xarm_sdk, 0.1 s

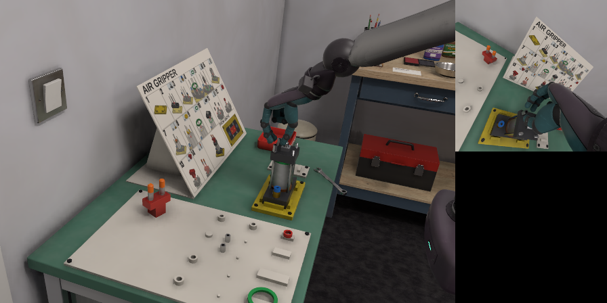R 510 -18 166, -1 1 -100, 97 -25 -1, 13, tips 15 33 124, 24 61 125, 6 61 125, -10 40 66, -21 39 59. Base. Camera 344 881 588, 27 -85 -46, -94 -33 6
arm.set_servo_cartesian([510.4, -17.6, 165.9, -179.2, -0.3, 75.5])
arm.set_gripper_position(118)
arm.move_thumb(15.0, 32.6, 124.4)
arm.move_index(23.9, 61.0, 125.2)
arm.move_middle(6.1, 60.8, 124.8)
arm.move_ring(-9.7, 40.1, 65.8)
arm.move_little(-21.4, 39.4, 59.2)
base.move(0.0, 0.0, 0.0)

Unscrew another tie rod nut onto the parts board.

arm.set_servo_cartesian([512.5, -16.6, 159.4, -180.3, 0.0, 55.5])
arm.set_gripper_position(120)
arm.move_index(23.9, 61.1, 125.2)
arm.move_middle(6.0, 60.2, 124.8)
arm.move_ring(-9.7, 40.0, 65.8)
arm.move_little(-21.2, 39.5, 59.3)
